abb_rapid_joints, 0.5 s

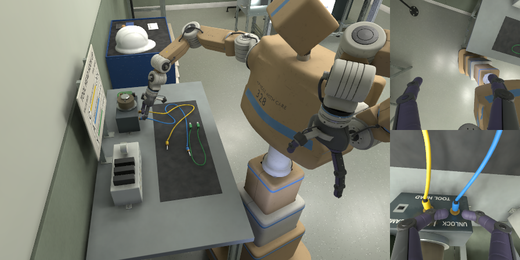R joints 80 74 -109 86 -39 -12 25, 421 -567 68, 40 -11 -91, 28 96 0, 23, tips 0 -20 130, 0 20 130. L joints -4 147 44 114 -84 63 -126, 257 317 473, 0 0 -100, 0 -100 0, 126, tips 0 75 146, 0 -74 147. Torso joints 621. Base. Camera 696 582 975, -34 -67 -66, -89 45 -1
T_ROB_R: MoveAbsJ [80.3,74.3,-109.4,85.8,-38.7,-11.9,25.4], vmax, fine, tool0;
T_ROB_R: g_MoveTo 22.5;
T_ROB_R: Set_thumb [0.0,-19.6,130.4];
T_ROB_R: Set_index [0.0,19.6,130.3];
T_ROB_L: MoveAbsJ [-3.9,146.6,43.6,114.3,-83.7,63.2,-125.6], vmax, fine, tool0;
T_ROB_L: g_MoveTo 126.1;
T_ROB_L: Set_thumb [0.0,74.6,146.0];
T_ROB_L: Set_index [0.0,-74.1,146.5];
Set_torso [620.9];
Set_base [0.0,0.0,0.0];

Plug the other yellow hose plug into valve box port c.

T_ROB_R: MoveAbsJ [83.2,83.5,-107.2,101.0,-40.6,-8.1,4.8], vmax, fine, tool0;
T_ROB_R: g_MoveTo 22.6;
T_ROB_R: Set_thumb [0.0,-19.9,129.8];
T_ROB_R: Set_index [0.0,19.3,130.1];
T_ROB_L: MoveAbsJ [-4.0,146.6,43.5,114.1,-83.7,63.2,-125.7], vmax, fine, tool0;
